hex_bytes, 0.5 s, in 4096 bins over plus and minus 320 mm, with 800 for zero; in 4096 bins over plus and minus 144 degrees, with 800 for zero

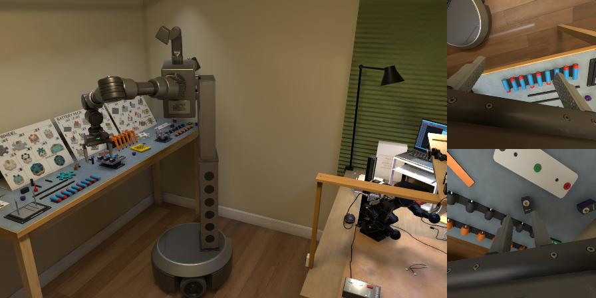R -421 786 2788, 0 100 0, -25 0 97, 30. L -621 697 1677, 0 100 0, -79 0 -61, 110. Base. Camera 900, 0 36 93, 100 0 0

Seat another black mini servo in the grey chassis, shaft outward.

7C182D8F57FF8007E3BAB800800800800800800000800800800
